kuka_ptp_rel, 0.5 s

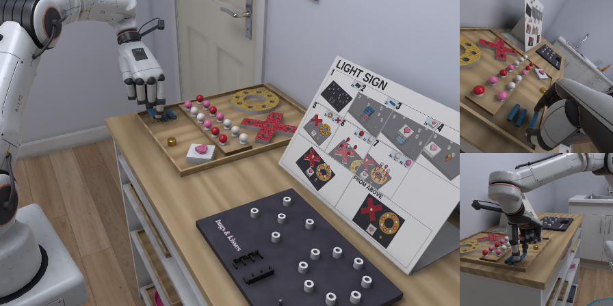R joints -41 42 65 -69 127 95, 573 305 46, 0 0 -100, -13 -99 0, 26, tips 21 33 177, 21 99 178, 9 63 92, -14 60 82, -31 58 74. Torso joints 386. Base. Camera 51 -742 639, 51 67 -54, 79 -61 0

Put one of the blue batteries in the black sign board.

PTP_REL {A1 0.20, A2 -0.98, A3 0.53, A4 -0.47, A5 0.54, A6 -0.70}
GRIP(11.4)
